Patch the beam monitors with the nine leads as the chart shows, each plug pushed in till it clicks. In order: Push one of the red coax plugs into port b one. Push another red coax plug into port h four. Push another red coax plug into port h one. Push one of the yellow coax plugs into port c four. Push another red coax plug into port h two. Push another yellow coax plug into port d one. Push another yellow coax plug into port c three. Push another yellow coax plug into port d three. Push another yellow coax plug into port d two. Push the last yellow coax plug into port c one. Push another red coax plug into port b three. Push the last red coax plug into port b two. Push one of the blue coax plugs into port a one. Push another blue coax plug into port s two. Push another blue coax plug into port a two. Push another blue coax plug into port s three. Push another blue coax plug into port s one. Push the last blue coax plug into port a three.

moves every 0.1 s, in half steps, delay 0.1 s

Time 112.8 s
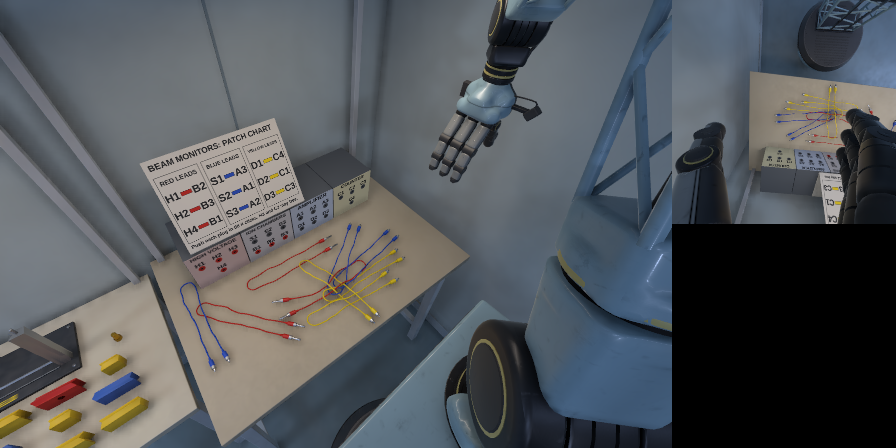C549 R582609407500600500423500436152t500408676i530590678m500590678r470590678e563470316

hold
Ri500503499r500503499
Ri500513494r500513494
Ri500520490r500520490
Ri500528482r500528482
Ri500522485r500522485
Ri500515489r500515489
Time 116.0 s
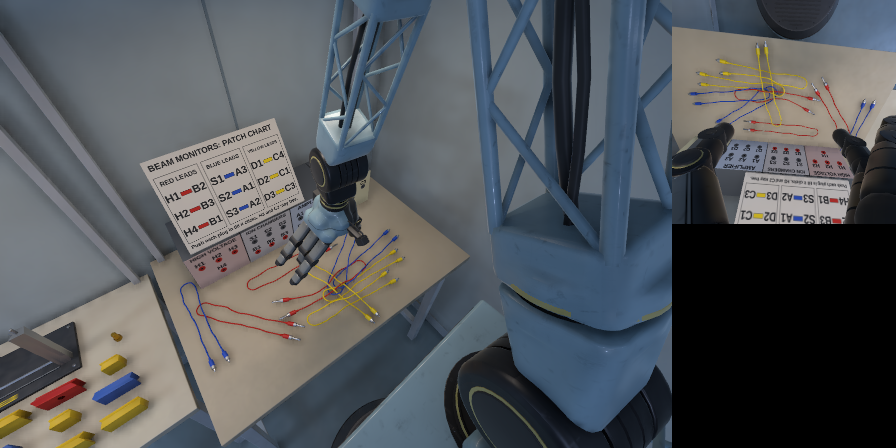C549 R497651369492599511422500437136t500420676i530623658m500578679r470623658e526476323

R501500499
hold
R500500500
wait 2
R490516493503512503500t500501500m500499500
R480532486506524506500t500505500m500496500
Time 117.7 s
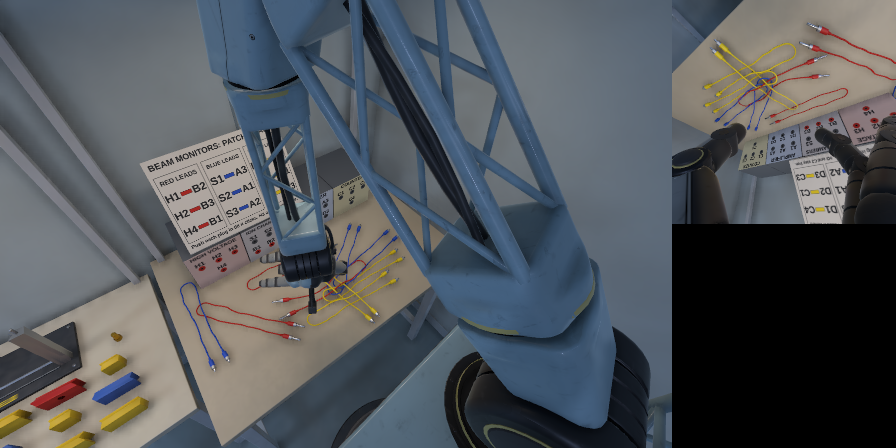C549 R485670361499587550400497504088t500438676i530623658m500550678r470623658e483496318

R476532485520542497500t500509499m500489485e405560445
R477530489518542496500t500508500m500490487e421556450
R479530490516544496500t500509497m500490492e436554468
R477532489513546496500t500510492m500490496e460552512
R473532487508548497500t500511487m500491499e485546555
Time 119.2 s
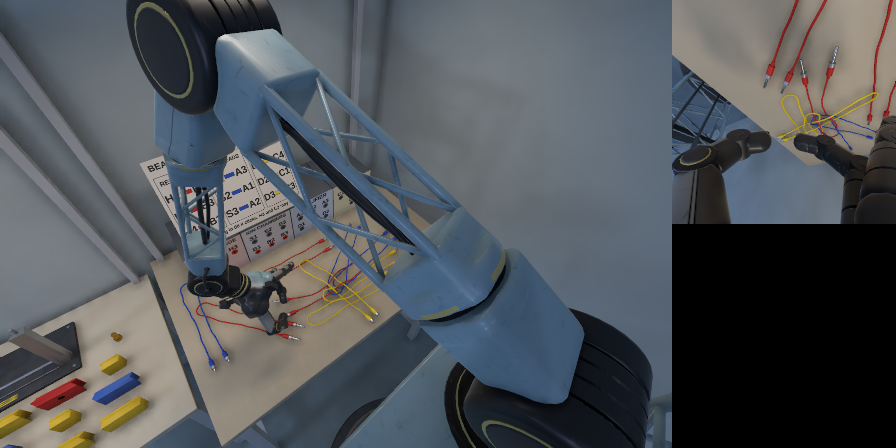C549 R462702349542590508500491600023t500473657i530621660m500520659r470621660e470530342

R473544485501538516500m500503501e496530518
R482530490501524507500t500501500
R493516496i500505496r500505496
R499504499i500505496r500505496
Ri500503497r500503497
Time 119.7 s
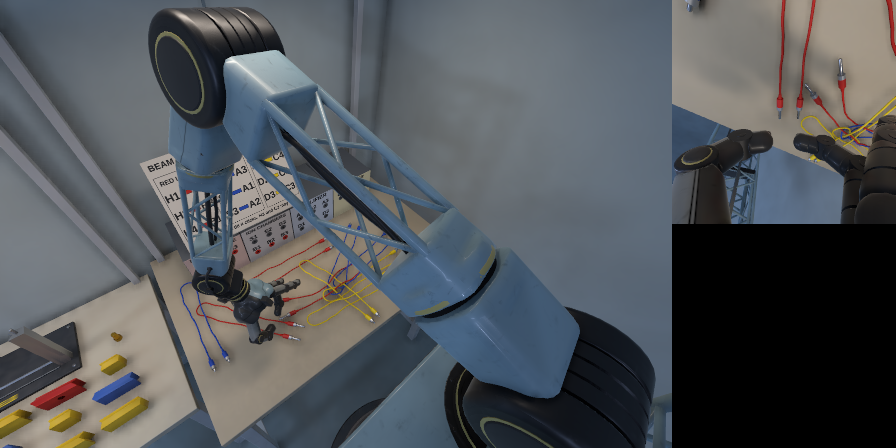C549 R457710346536593500525491596024t500475658i530624658m500522660r470624658e468535345

hold
Ri500501499r500501499
Ri500503497r500503497
R500500500
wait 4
R503516500500502494500
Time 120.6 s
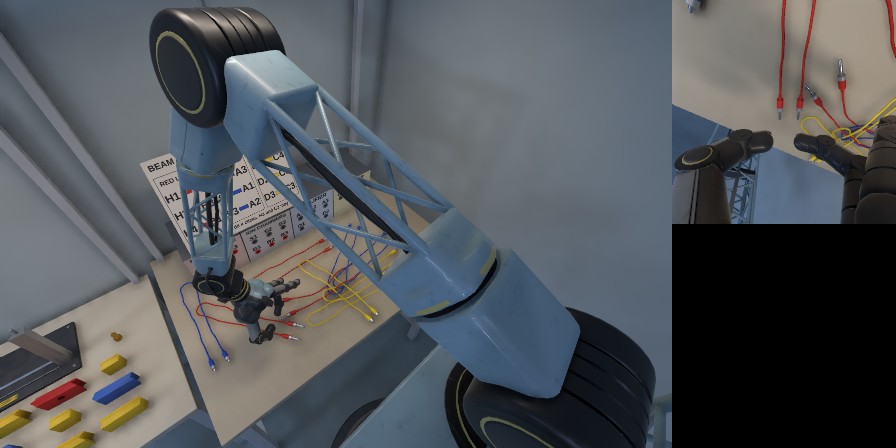C549 R457710346536593500525491596024t500475658i530622659m500522660r470622659e469535345

R506536500499502487500e476548502
R506558500497502475500e453580490
R504568501498502465500e445612490
R504574499500502460500e452628497
R506578500500502466500e475632517
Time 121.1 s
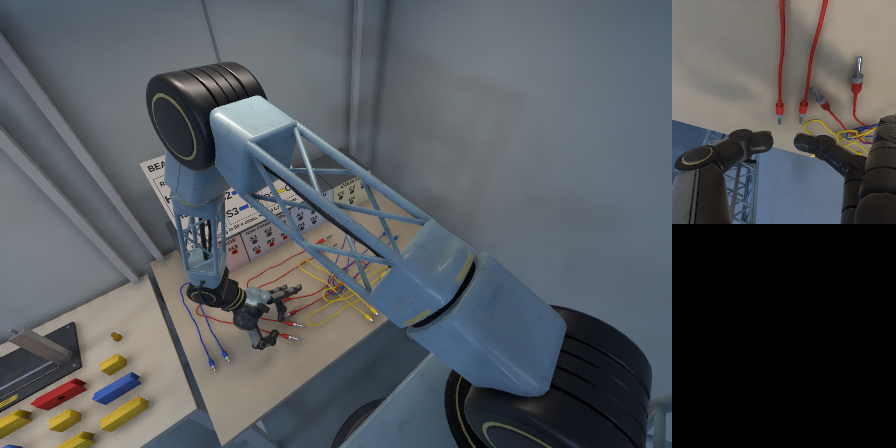C549 R459723346556583497525487596024t500475658i530622659m500522660r470622659e459557344

R507572501500502477500e493618527
R506556503500500489500
R504534504
Ri500502498
Ri500501499
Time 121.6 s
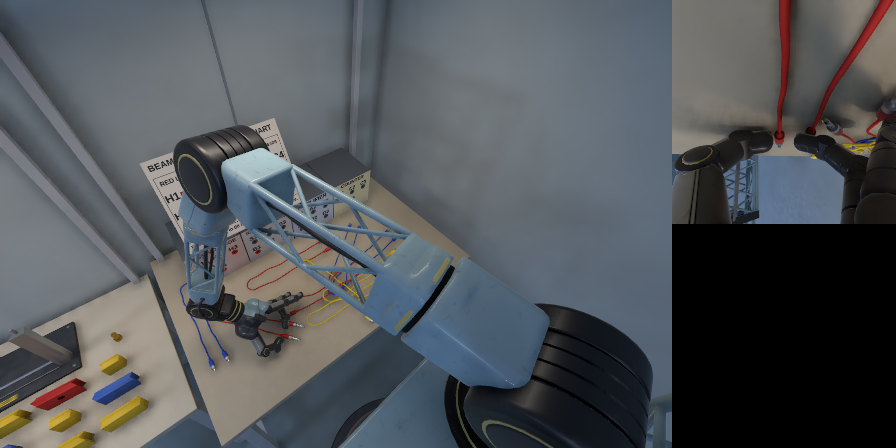C549 R460735346564576498524483596024t500475657i530625656m500522660r470622659e458574348

R501504499
Rt500500501
hold
hold
Ri500500499
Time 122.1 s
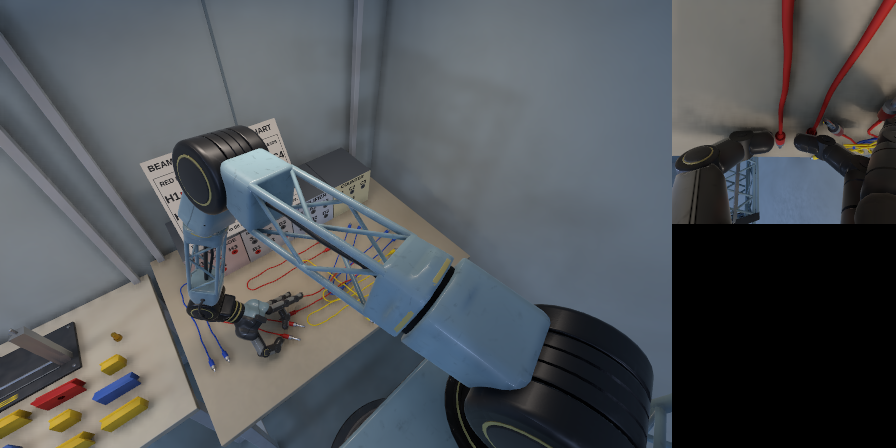C549 R460735346564577497524483596023t500476657i530626656m500522660r470622659e458574348

hold
Rt500499502
Ri500499500
hold
hold
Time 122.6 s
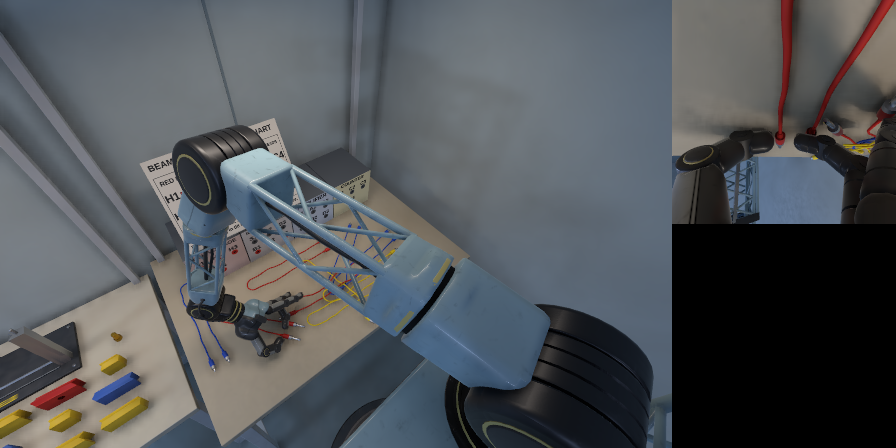C549 R460735346564577498524483596023t500476658i530625657m500522660r470622659e458574347

Ri500501498
Ri500501498
Ri500501498
Rt500502501i500499500m500497500r500503497
Rt500505500m500495500
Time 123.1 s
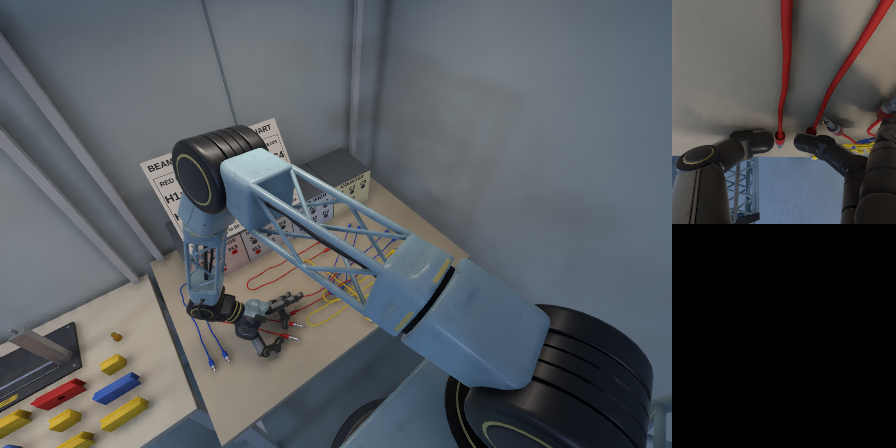C549 R460735346564577498524483596021t500476658i530625657m500521660r470622660e458574347

Rm500495500
Rt500504500m500495500r500503497
Rt500503500m500495500
Rt500503500m500495500
Rt500503500m500495500
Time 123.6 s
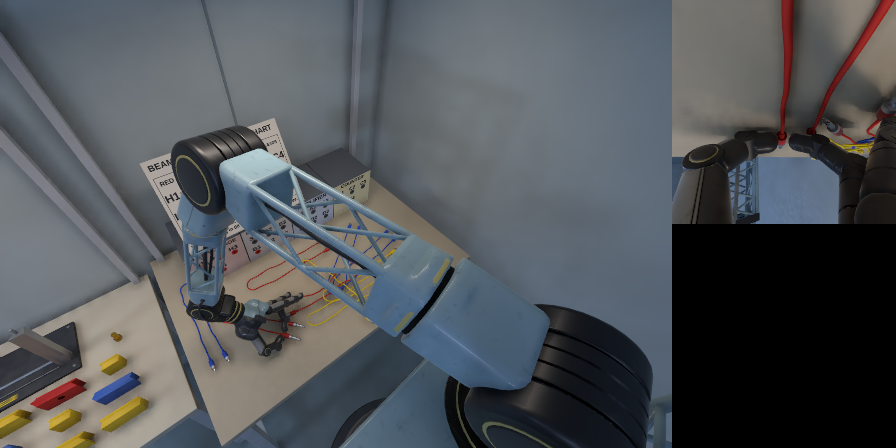C549 R460735346564577498524482596009t500482658i530625657m500514660r470621660e457574347

Rt500504500m500495500
Rt500501500m500495500
Rt500504497i500499501m500492495r500502498
Rt500510493i500496504m500482488r500499501
Rt500515489i500492507m500475481r500495504
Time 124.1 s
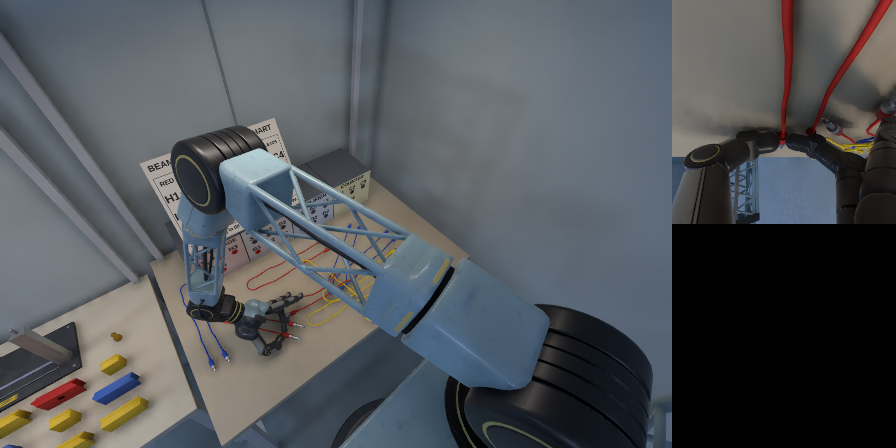C549 R460735346564577498524482595006t500482658i530625657m500512661r470620661e457574347

Rt500515490i500489509m500475482r500493505
Rt500517490i500490508m500474482r500492506
Ri500491507r500492506
Ri500493506r500492505
hold
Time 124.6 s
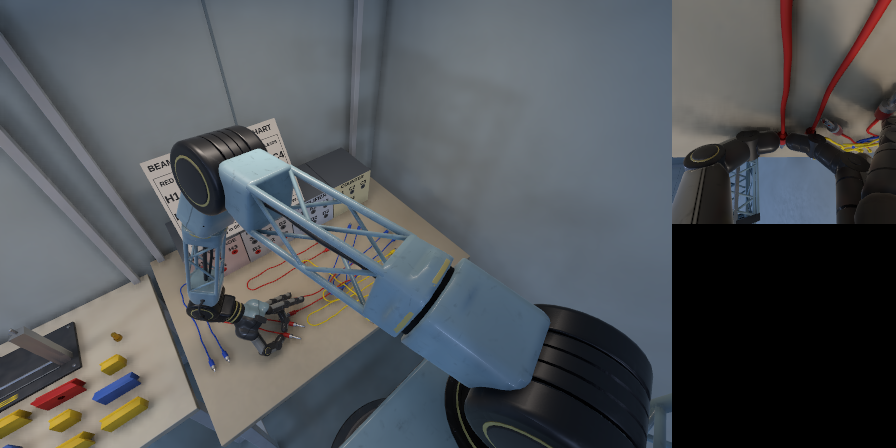C549 R460735346564577498524482595006t500483658i530623658m500512661r470609670e457574347

Ri500492506m500473481r500498501
Ri500492507r500496502
Rr500495503
Ri500503497r500510493
Ri500504496r500515490
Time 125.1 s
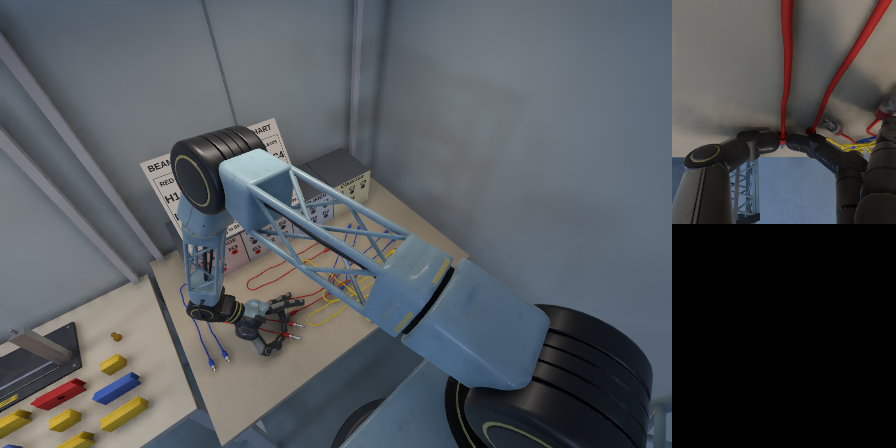C549 R460735346564577498524482595006t500483658i530624658m500512661r470604672e457574347

Ri500505495
Ri500505495r500513490
Ri500505495r500510492
Ri500505495
Ri500500499
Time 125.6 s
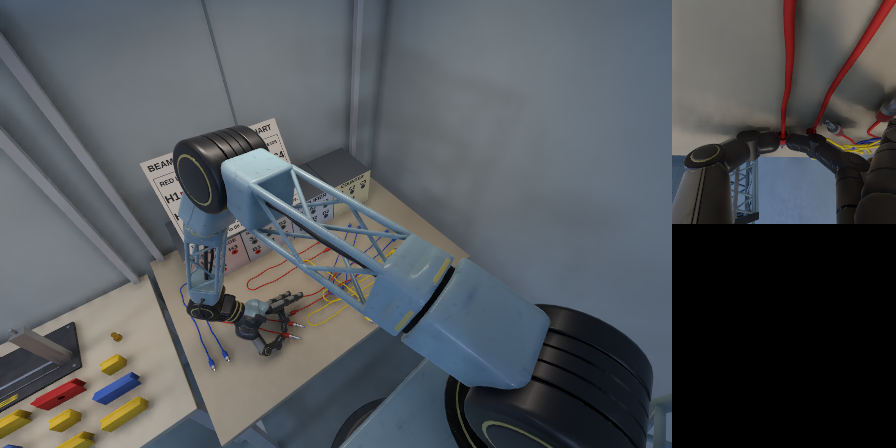C549 R460735346564577497524484596006t500483658i530630652m500512661r470624657e458574348

hold
hold
hold
hold
hold
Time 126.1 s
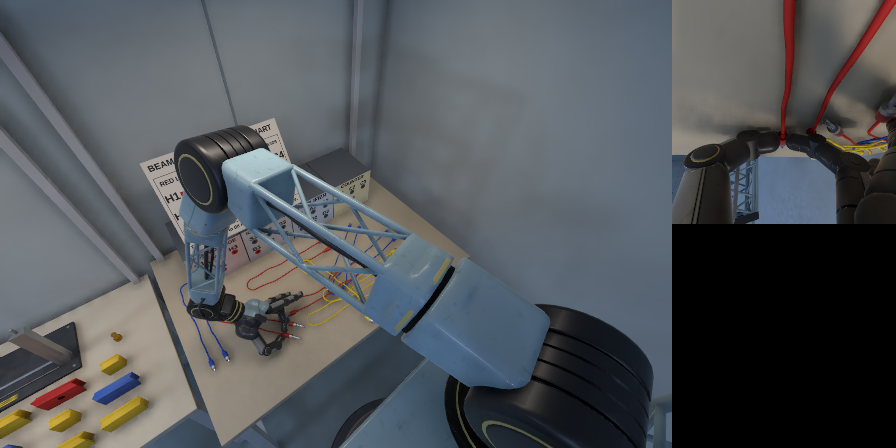C549 R460735346564577497524484596006t500483658i530626655m500512661r470624657e458574348

R500474497
R497440497499498499500
R490398501496488490500e501426484
R483376503493476479500e490430468
R467362504493462468500e476442448
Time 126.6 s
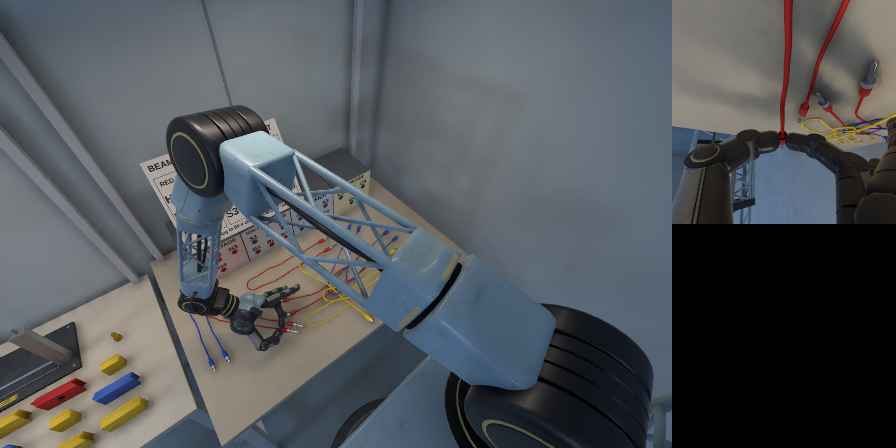C549 R458714346571571502512485598006t500483659i530626655m500512661r470624657e458562345

R460360506491454458500e463462432
R453358502494446449500e449476410
R450360499501440445500
R449364495508434443500
R453366496514432446500
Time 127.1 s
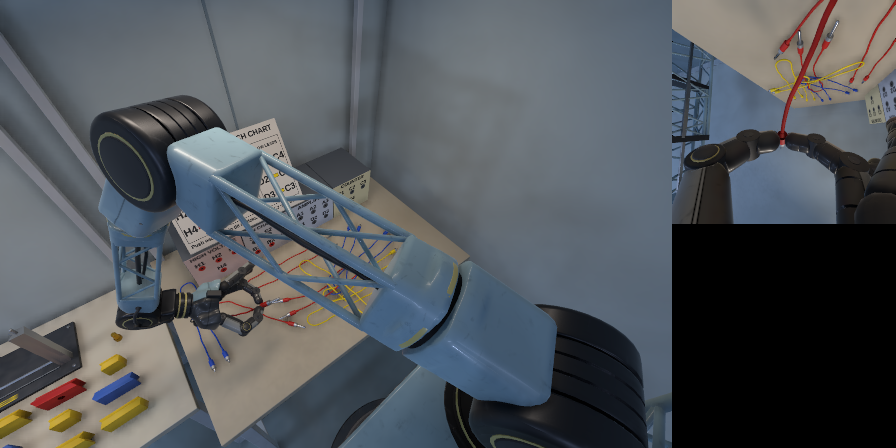C549 R448682348583542536464491593006t500483659i530626655m500511661r470624658e448553324

R456366493520432449500e461464377
R459366487524430453500
R462362476527428462500
R472360472528426469500
R489366472523432480500e526402425
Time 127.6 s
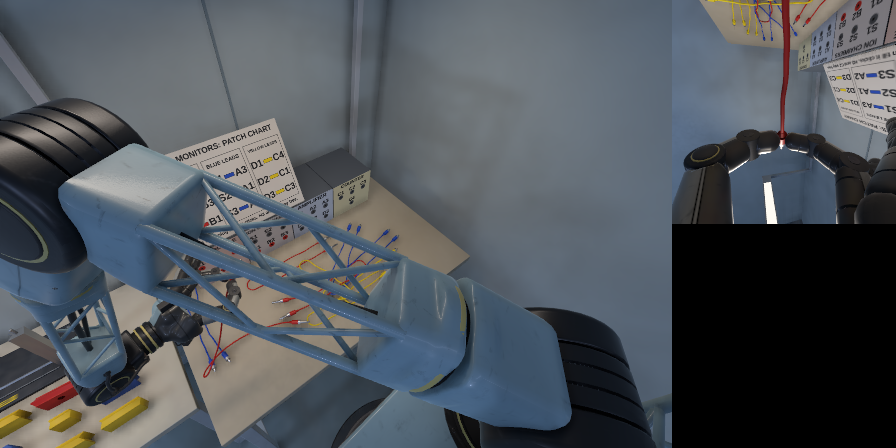C549 R437643345549501587413498549006t500483659i530626655m500511661r470624658e444537296

R504378470513440490500
R514384472506448494500
R521388470504456496500
R522392466503462497500
R522394469501468499500
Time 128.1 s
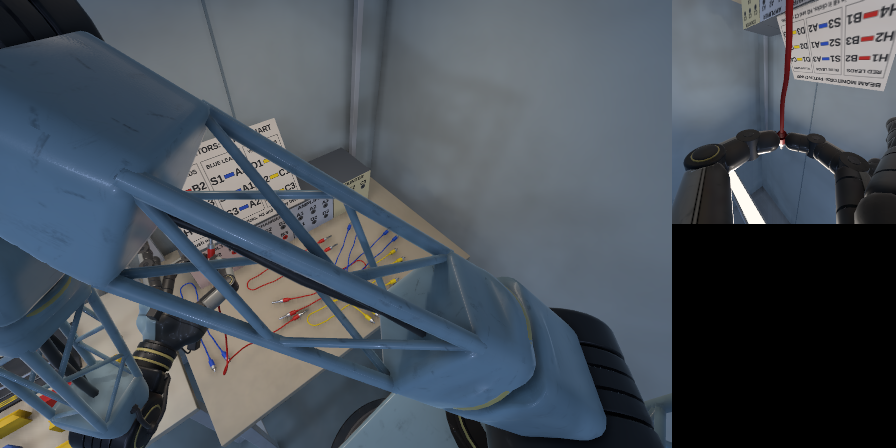C549 R439617338512497599401500512006t500482659i530626655m500511661r470624658e459508285

R521396473500476500500
R522394474501482501500
R520392474501490501500
R518386476
R517382477
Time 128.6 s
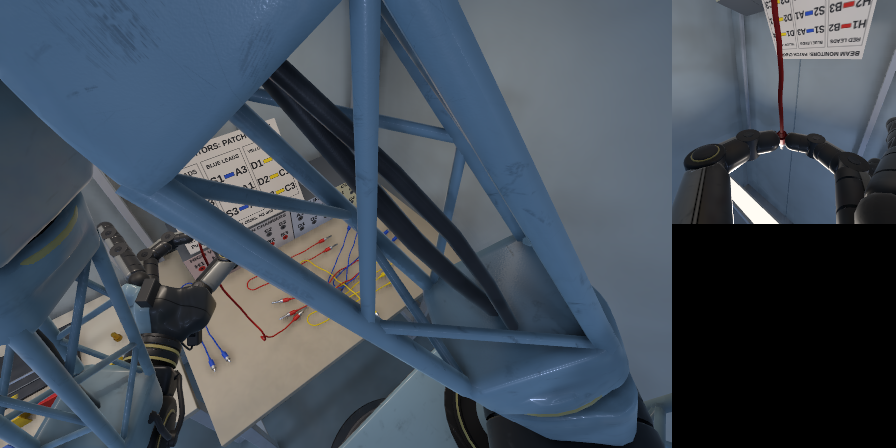C549 R445587331497497600400500497006t500482659i530626655m500511661r470624658e484484278

R515380482
R511386486
R507396493
R501408496
R499418499
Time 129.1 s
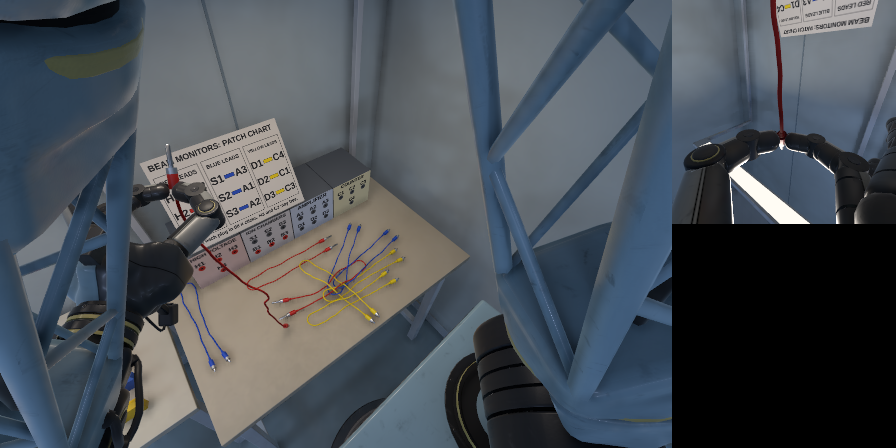C549 R447560328498497600400500498005t500482659i530626655m500511661r470624658e512469274

R499430499
R499440499
R499452499
R499464499
R499478499
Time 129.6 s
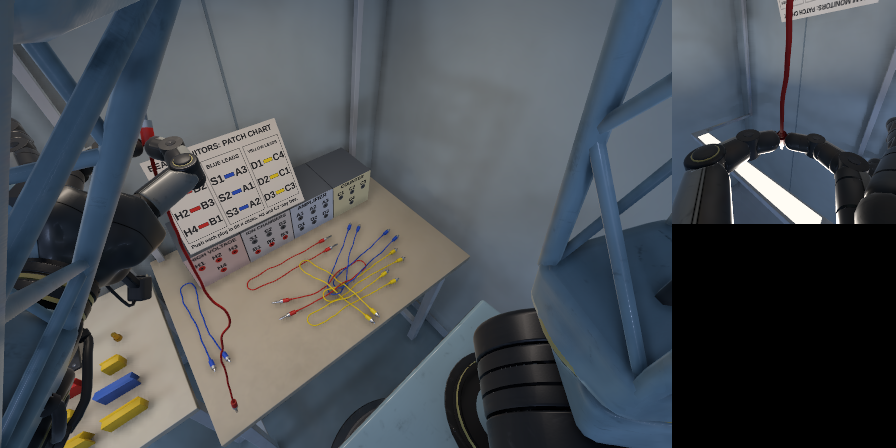C549 R446548327498497600400499498005t500482659i530626655m500511661r470624658e524465273

R500490500
hold
hold
hold
hold
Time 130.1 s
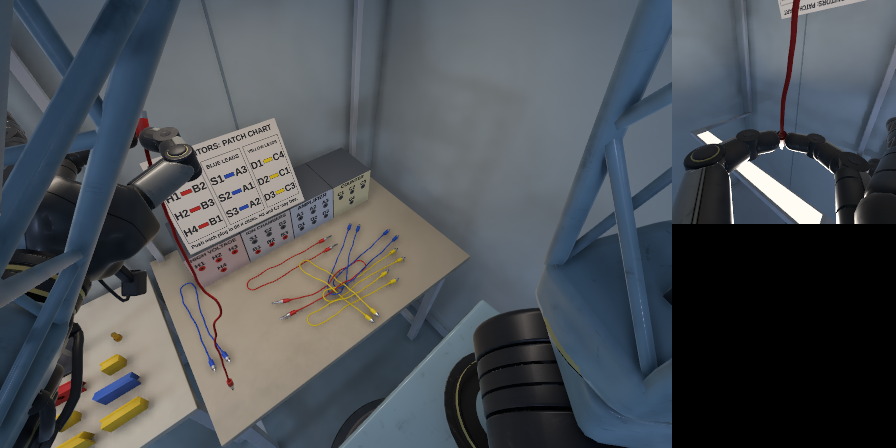C549 R446547327498497600400499498005t500482659i530626655m500511661r470624658e525465272

hold
R501520513
R500542528494500500500
R502572552490498501500
R503592571484494501500
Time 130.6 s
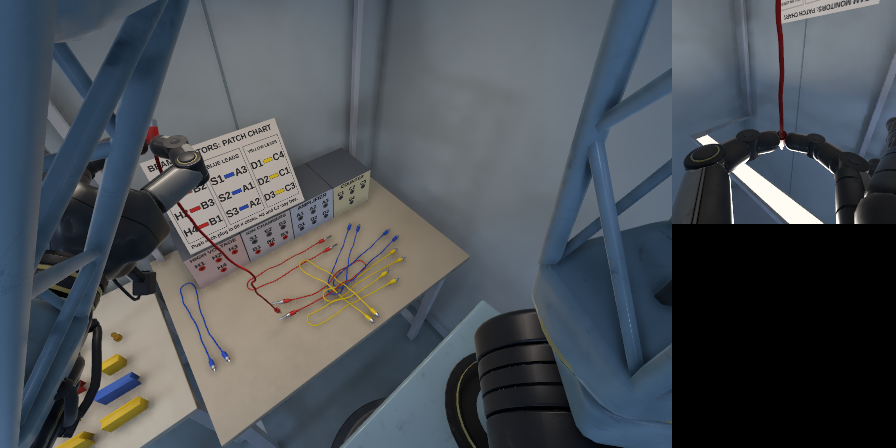C549 R446555333498500600400499498005t500482659i530626655m500511661r470624658e521466274

R506614585480492503500
R508626592476488502500
R505628595472486503500
R506624593469484503500
R508622592467482502500
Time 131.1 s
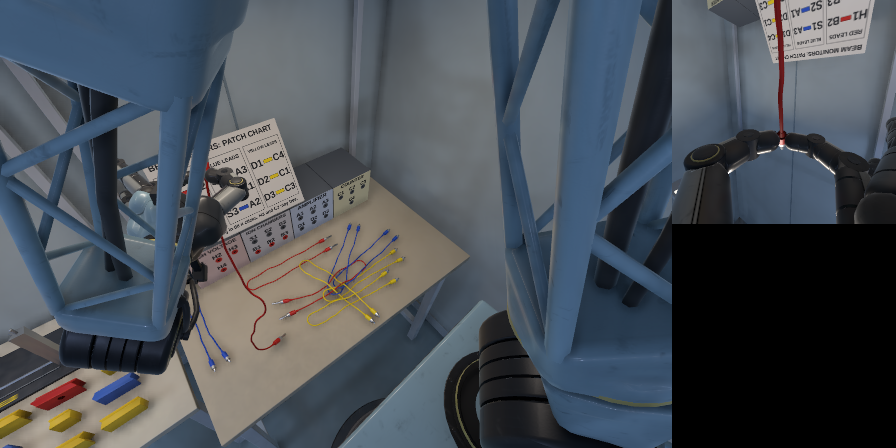C549 R447589358487521597401495488005t500482659i530626655m500511661r470624658e510471285

R510626592465480499500
R510626589463480500500
R513626586463478500500
R512630579463476497500
R509636571465476496500
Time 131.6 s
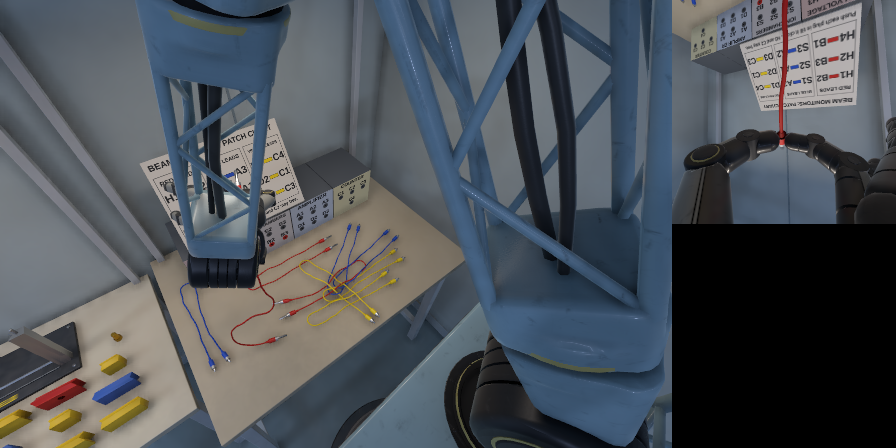C549 R449622379472548583404491473005t500482660i530626655m500511660r470624658e503478304

R505642561465476496500e484554619
R503646551465476496500e488566632
R503648540467476496500e489576633
R503648528472476494500
R500648517475478494500e474594606
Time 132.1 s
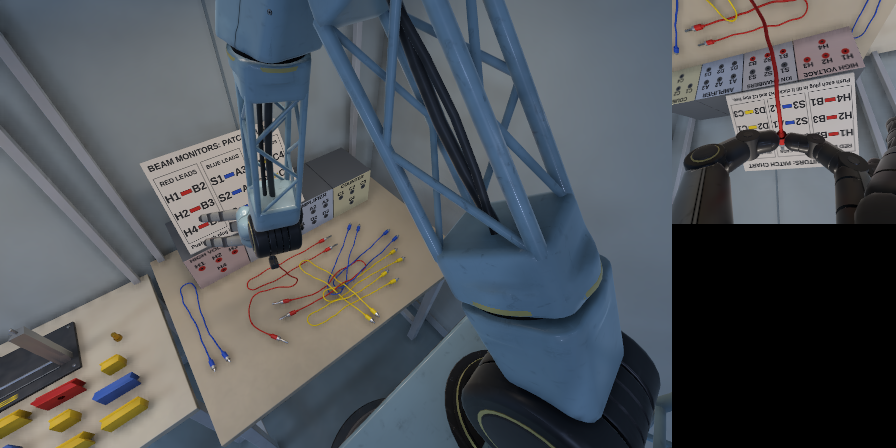C549 R449659389462568562410487459005t500482660i530626655m500511660r470624658e497496334

R499646513477478494500e474600598
R500644511482480496500e462608581
R503642511486482497500e465614578
R500636508490484499500e472618577
R496632510496486499500e481622574
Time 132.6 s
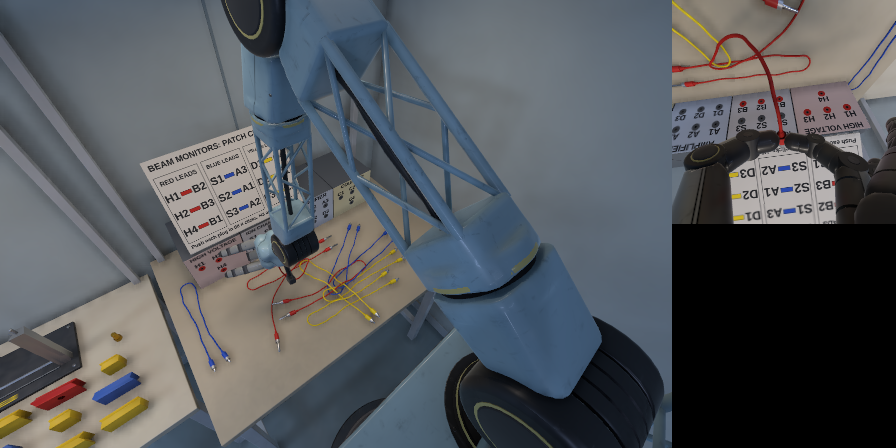C549 R449692391457576548416485448005t500482660i530626655m500511660r470624658e487524355

R492630514499488501500
R486630523499490501500
R479622533500492500500
R468592547500494500500
R459556555e504560524
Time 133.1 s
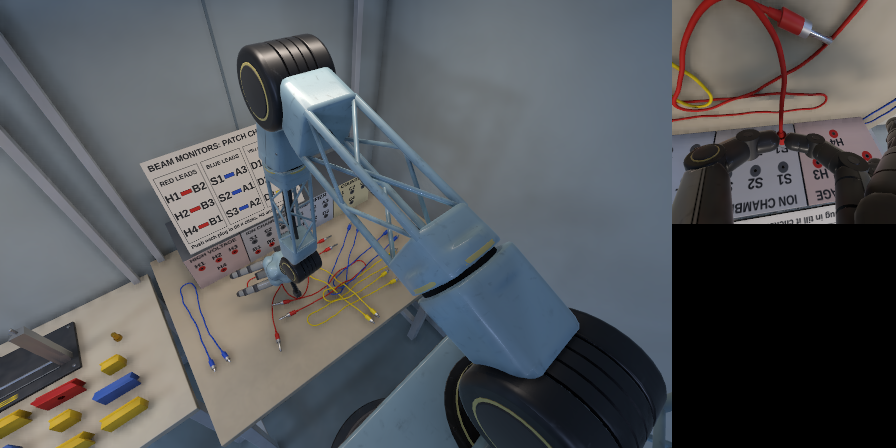C549 R445723398453577544420485442005t500482660i530626655m500511660r470624658e483554367

R462526553e509532517
R472512537e503520508
R485504518500498500500e500508503
hold
R500498500
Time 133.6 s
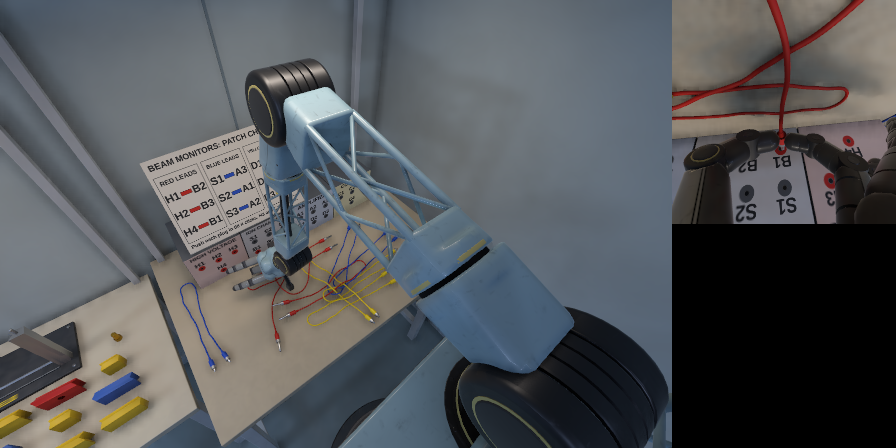C549 R439727406453577543421484441005t500482660i530626655m500511660r470624658e483559369

R500498500
hold
hold
hold
hold
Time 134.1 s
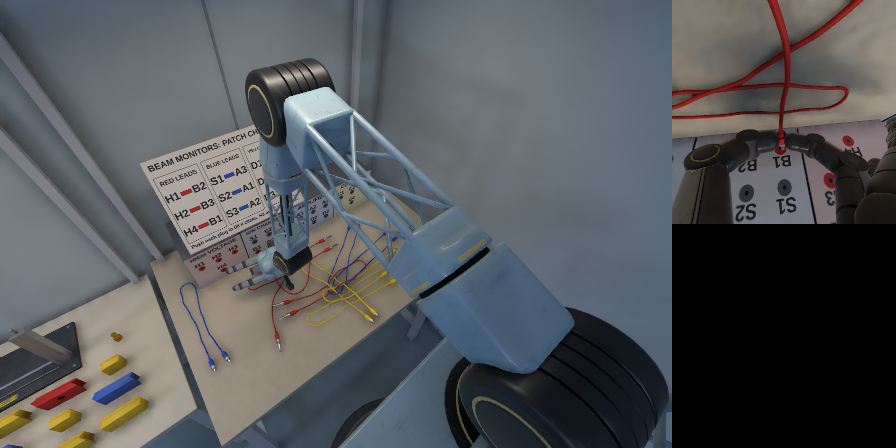C549 R439726406453577543421484441005t500482660i530626655m500511660r470624658e483558369

hold
hold
hold
hold
hold
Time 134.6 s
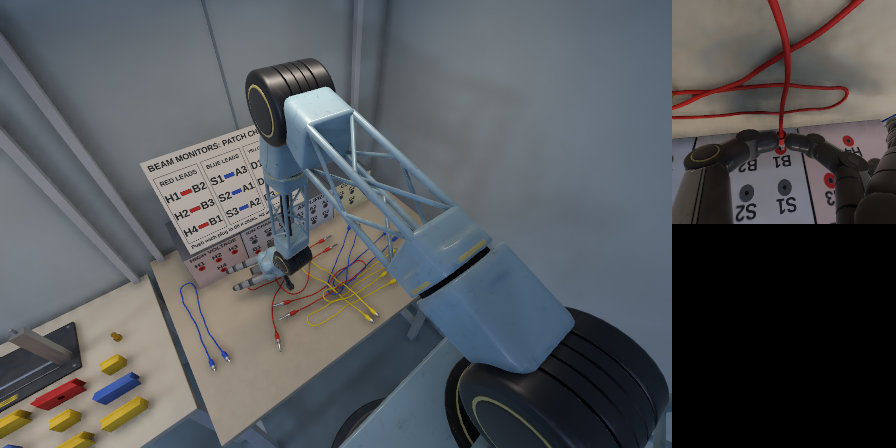C549 R439726406453577543421484441005t500482660i530626655m500511660r470624658e483558369

hold
hold
R499504504
R499506507
R500506508
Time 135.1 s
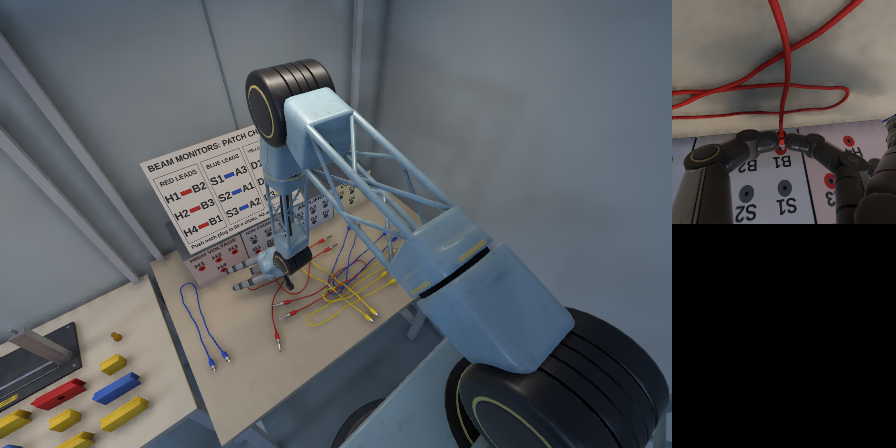C549 R439727407453577543421484441005t500482660i530626655m500511660r470624658e484559369

R499502507
R499502507
R497504506
R496504507
R494500509
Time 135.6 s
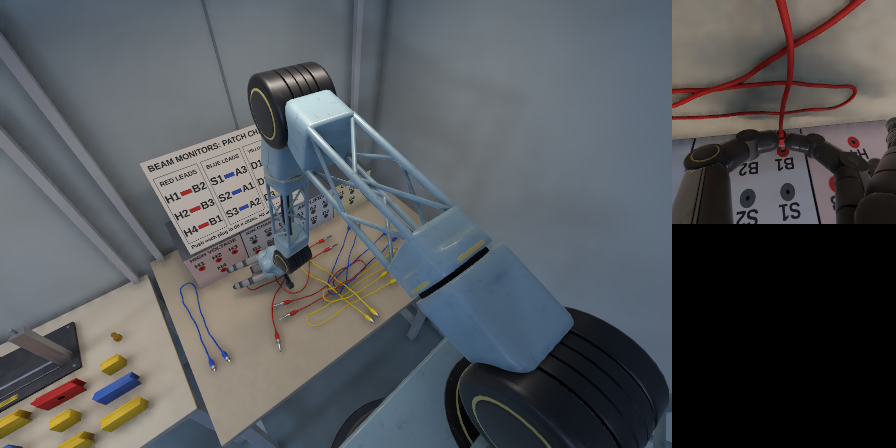C549 R438728409453577543421484441005t500482660i530626655m500511660r470624658e484560370

R494498509
R494500509
R494500509
R494498509
R493496507
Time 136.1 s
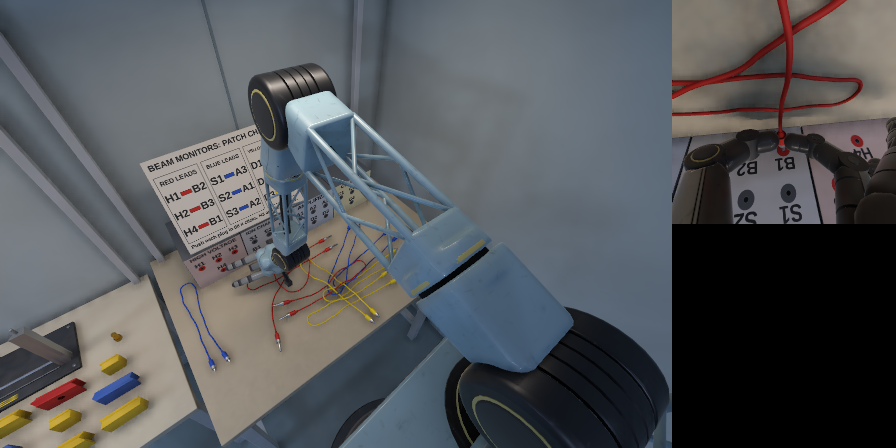C549 R436728411453577543421484441005t500482660i530626655m500510660r470624658e484560370

R493496504
R492496503
R490496504
R490496504
R490496507
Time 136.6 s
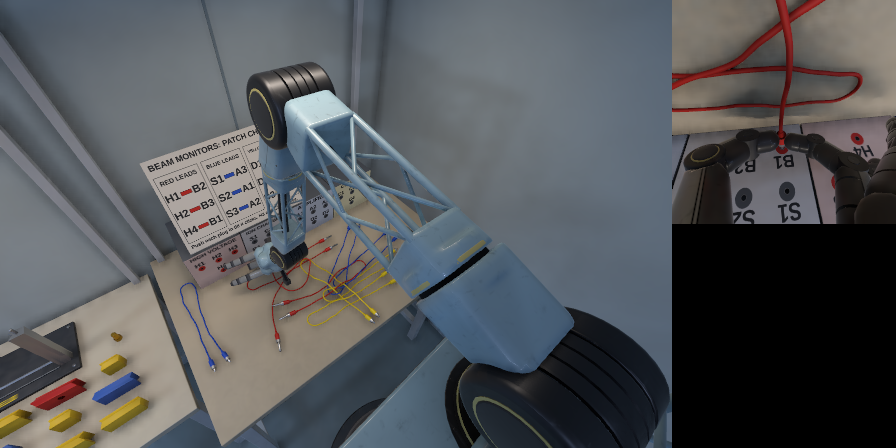C549 R436727411453577543420484441005t500482660i530626655m500510660r470624658e483560369

R487498510
R487500513
R487500513
R490500510
R489500514
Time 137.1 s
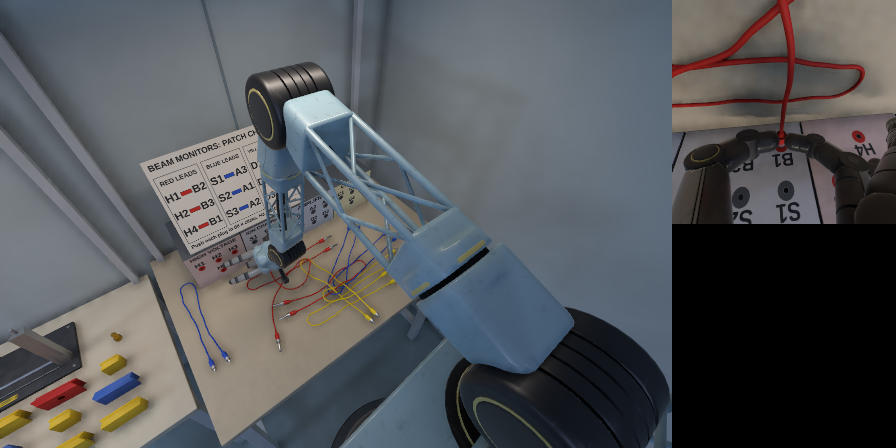C549 R434727413453577543420484442005t500482660i530626655m500511660r470624658e483560369

R487502516
R486500517
R485500518
R482500521i500497504r500503497
R486502517
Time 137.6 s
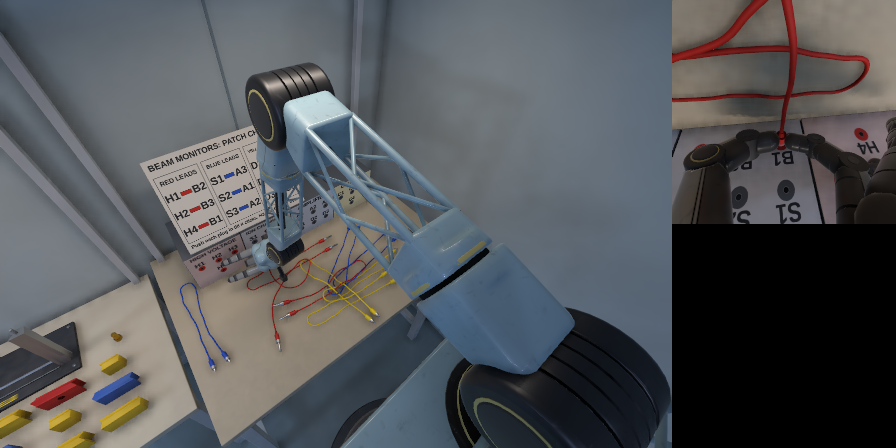C549 R432727415453577543420484442006t500482659i530626655m500511660r470624657e483560369

R500502500500500500500i500498502
Ri500500499r500504496
Ri500502498r500505495
Ri500505496r500504496
hold
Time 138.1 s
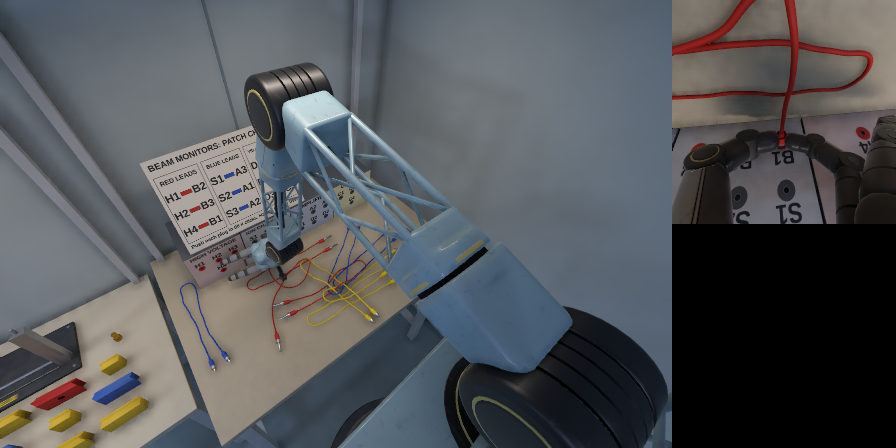C549 R432727415453577543420484442005t500482659i530624658m500511661r470627655e483560369

R501502496
hold
hold
hold
Rt500517489i500499501m500475482r500501499
R501502496501498501500t500508495m500487492
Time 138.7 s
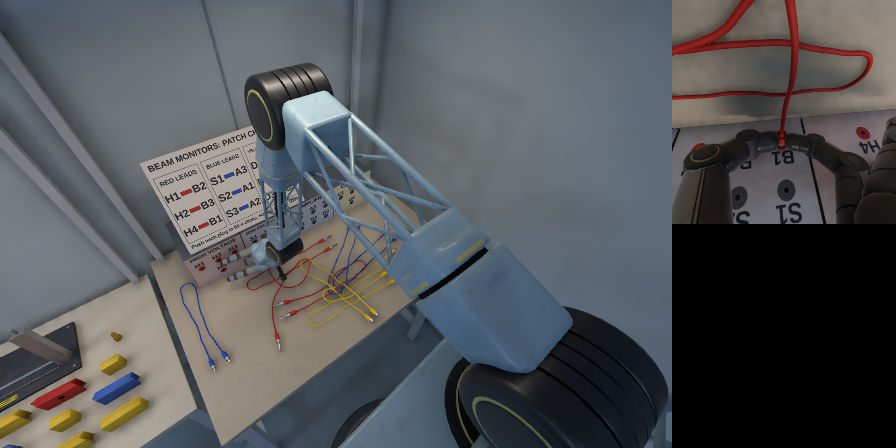C549 R432727415453577543420484442005t500482659i530626656m500511661r470627655e483560369

Rt500499500i500500499m500499500r500501500
Ri500500499m500501500
Rt500499500i500501499
Rt500499500i500501500m500502500r500499502
Rt500498500m500503500r500498503
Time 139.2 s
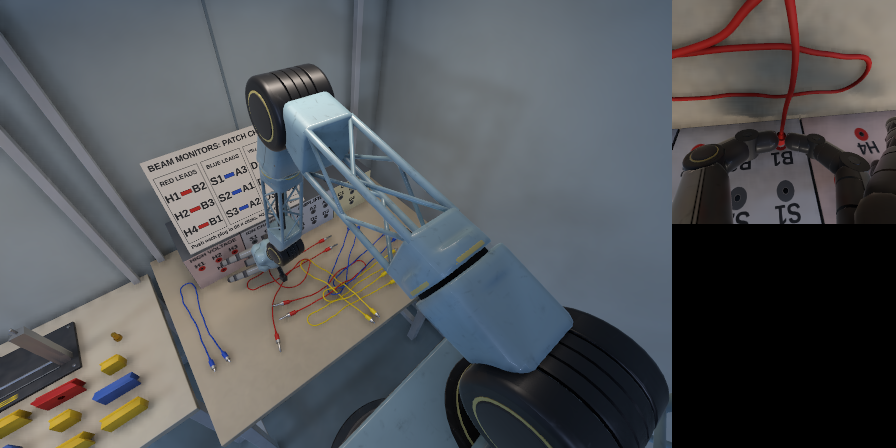C549 R432727415452577543421484441007t500481659i530627655m500511661r470627655e483561369

Rt500494500m500506500
Rt500492499i500499501m500509500r500500501
Rt500494499i500499501m500509500
Rt500498499i500499501r500501499
hold
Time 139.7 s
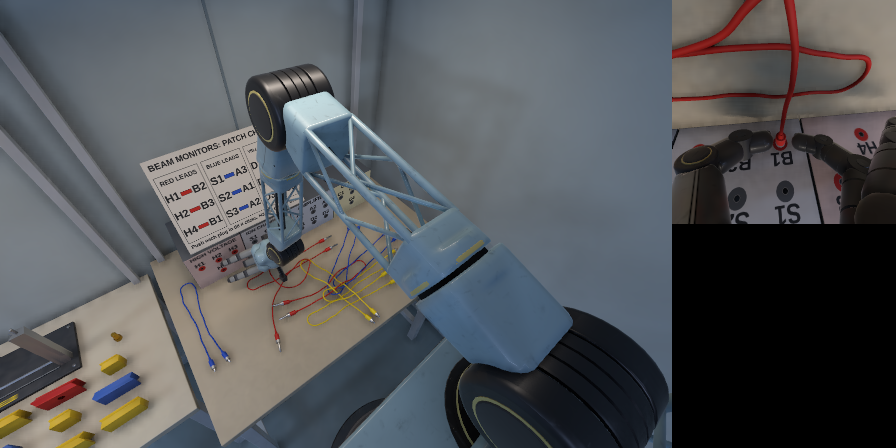C549 R432727415452577543421484441025t500474658i530625656m500522661r470626656e483561369

hold
Rt500501500r500499501
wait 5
R508494489
R521484473
R532458456500496500500
R539424446499490499500
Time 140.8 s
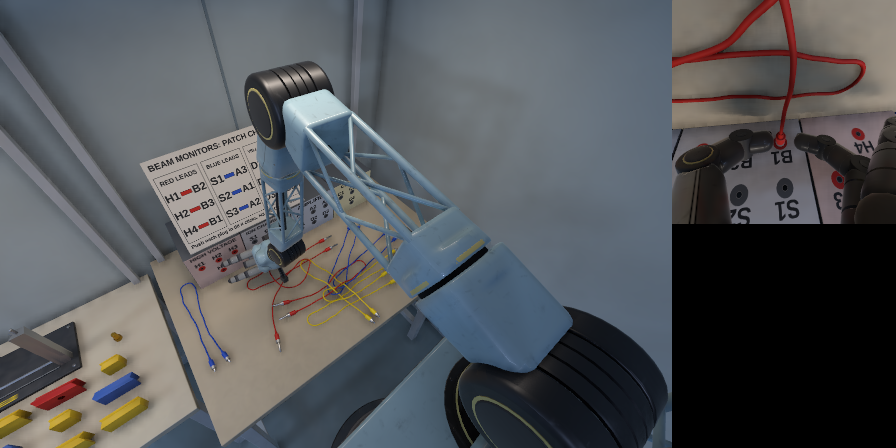C549 R436723410452577543421484440024t500475658i530625657m500523661r470625657e483556368

R534410446497474497500e552404501
R522422449496456496500e576416517
R511440452494444494500e592434529
R503458452496440493500e589456532
R497474449496442493500
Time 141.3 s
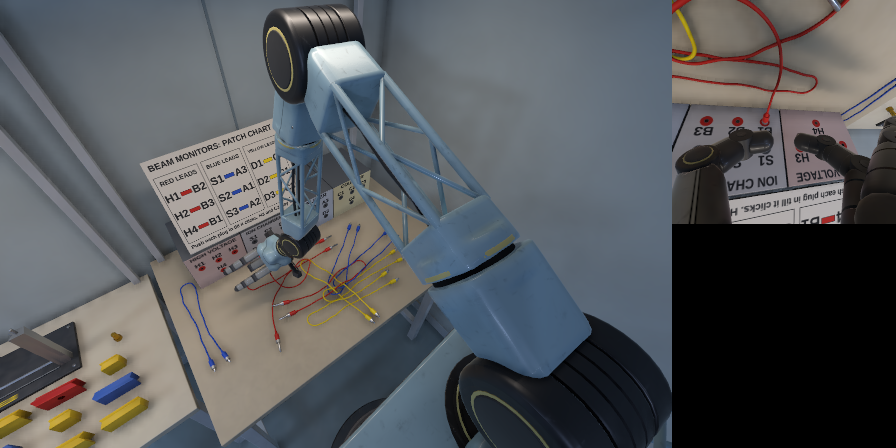C549 R441706396444580522447486416024t500475658i530625657m500523661r470625657e499537371

R494486449496444493500
R496492462497454494500
R498496473497466497500
R498498476497472497500
R498500479497474497500
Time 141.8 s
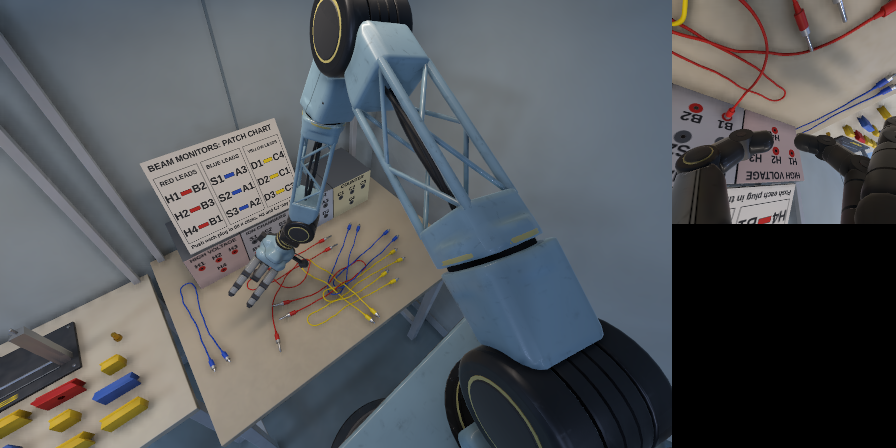C549 R440704387443582502477486404024t500475658i530625657m500523661r470625657e513536378

R497500480499476499500
R497500477499476499500
R496498479500476497500
R498498482500478497500
R499500484500480497500
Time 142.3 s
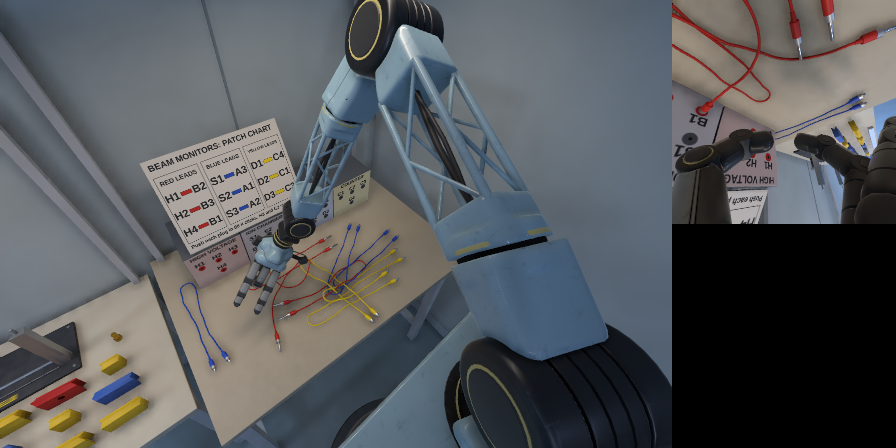C549 R439703381446584490498487401024t500475658i530625657m500523661r470625657e527542384

R498502482500482497500
R494500480500482497500
R497500480500480497500
R500498483501480499500
R500500483500482497500
